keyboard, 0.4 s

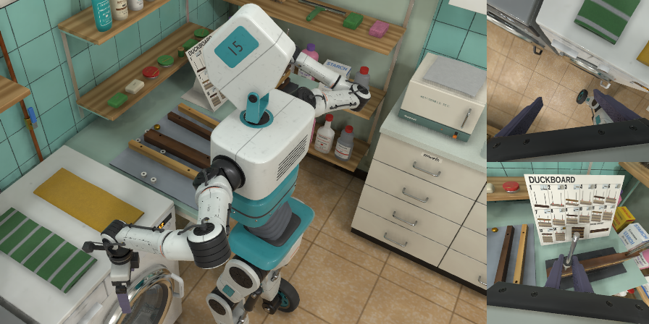R 125 1233 1757, -40 77 50, 78 0 63, 21. L -277 1307 771, 0 100 -1, -9 1 100, 128. Base. Camera 2254, 3 71 71, 100 -5 0

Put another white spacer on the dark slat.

R> d1 f48 x20
